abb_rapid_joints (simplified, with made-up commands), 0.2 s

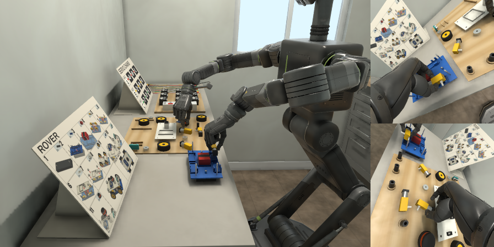R joints 65 59 -76 100 87 -49 -19, 474 -220 58, -1 0 -100, 58 81 0, 19, tips 15 23 125, 15 70 126, 6 44 75, -10 40 67, -21 39 59. L joints 95 34 -116 121 41 -66 95, 425 79 72, 0 0 -100, -99 16 0, 7, tips 15 -31 124, 15 -60 126, 7 -45 63, -10 -42 56, -22 -42 51. Torso joints 337. Base. Camera 720 980 551, -19 -91 -38, -98 20 0
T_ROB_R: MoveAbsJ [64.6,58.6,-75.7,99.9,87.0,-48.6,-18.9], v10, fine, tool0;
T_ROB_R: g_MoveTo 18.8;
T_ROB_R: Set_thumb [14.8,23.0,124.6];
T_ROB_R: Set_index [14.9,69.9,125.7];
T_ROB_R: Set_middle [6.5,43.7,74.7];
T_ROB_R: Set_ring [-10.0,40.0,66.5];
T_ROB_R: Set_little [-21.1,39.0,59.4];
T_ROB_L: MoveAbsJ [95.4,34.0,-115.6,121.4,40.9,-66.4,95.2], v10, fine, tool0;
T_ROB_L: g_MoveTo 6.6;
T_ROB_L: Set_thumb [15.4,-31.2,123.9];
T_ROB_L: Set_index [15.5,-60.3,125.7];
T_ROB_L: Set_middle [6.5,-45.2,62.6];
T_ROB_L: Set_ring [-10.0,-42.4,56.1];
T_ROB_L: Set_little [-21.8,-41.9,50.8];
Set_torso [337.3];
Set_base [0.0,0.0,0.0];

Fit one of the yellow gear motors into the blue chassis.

T_ROB_R: g_MoveTo 18.4;
T_ROB_R: Set_thumb [14.7,23.2,124.6];
T_ROB_R: Set_index [14.7,70.0,125.7];
T_ROB_R: Set_middle [6.4,43.8,75.0];
T_ROB_R: Set_ring [-9.9,40.1,66.2];
T_ROB_R: Set_little [-21.1,39.1,59.7];
T_ROB_L: MoveAbsJ [94.1,34.0,-116.2,121.0,38.4,-65.9,95.5], v50, fine, tool0;
T_ROB_L: g_MoveTo 0.0;
T_ROB_L: Set_thumb [16.2,-40.7,121.2];
T_ROB_L: Set_index [17.0,-50.3,122.5];
T_ROB_L: Set_middle [6.4,-44.6,62.8];
T_ROB_L: Set_ring [-10.3,-41.7,56.4];
T_ROB_L: Set_little [-21.2,-41.2,50.8];
Set_base [0.1,-0.1,0.0];
